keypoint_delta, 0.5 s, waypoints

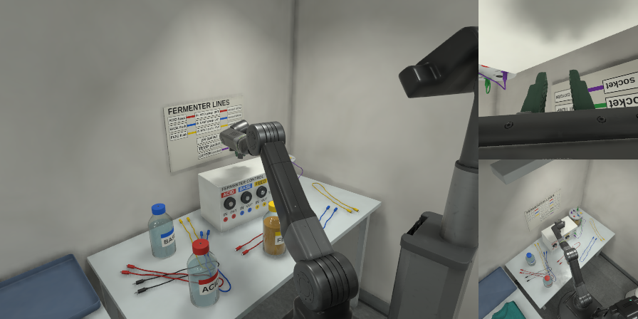R -7 462 1388, -3 72 70, -100 0 -5, 27. Base. Camera 1537, -1 33 94, 100 3 0

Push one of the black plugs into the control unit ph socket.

R428464373485557411489539438 B500500500
